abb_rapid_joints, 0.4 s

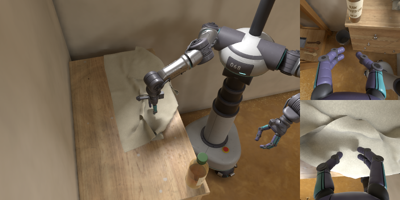R joints 114 -14 -48 60 -130 75 -76, 438 -239 914, -1 -1 -100, -71 -71 2, 27, tips 0 -19 97, 8 18 97, -8 19 96. L joints 119 51 77 90 102 59 -95, 453 182 1038, 56 -33 -76, -65 -74 -15, 21, tips 0 16 96, 8 -15 97, -8 -16 97. Torso joints 266. Camera 1003 78 1790, -54 -32 -78, -51 86 0
T_ROB_R: MoveAbsJ [114.1,-14.4,-47.7,59.9,-130.4,74.8,-75.7], vmax, fine, tool0;
T_ROB_R: g_MoveTo 26.7;
T_ROB_R: Set_thumb [0.0,-19.3,96.5];
T_ROB_R: Set_index [7.6,18.5,97.1];
T_ROB_R: Set_middle [-7.6,18.8,96.5];
T_ROB_L: MoveAbsJ [118.9,50.9,76.7,90.2,102.0,59.5,-94.5], vmax, fine, tool0;
T_ROB_L: g_MoveTo 20.6;
T_ROB_L: Set_thumb [0.0,16.4,95.9];
T_ROB_L: Set_index [7.6,-15.3,97.1];
T_ROB_L: Set_middle [-7.6,-15.6,96.9];
Set_torso [266.2];

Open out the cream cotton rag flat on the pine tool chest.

T_ROB_R: MoveAbsJ [113.8,-14.8,-47.8,60.6,-129.8,74.3,-73.9], vmax, fine, tool0;
T_ROB_R: g_MoveTo 26.5;
T_ROB_R: Set_thumb [0.0,-18.6,96.1];
T_ROB_R: Set_index [7.6,18.4,97.2];
T_ROB_R: Set_middle [-7.6,19.0,96.3];
T_ROB_L: g_MoveTo 20.7;
T_ROB_L: Set_thumb [0.0,16.8,96.3];
T_ROB_L: Set_index [7.6,-15.2,97.2];
T_ROB_L: Set_middle [-7.6,-15.9,97.0];
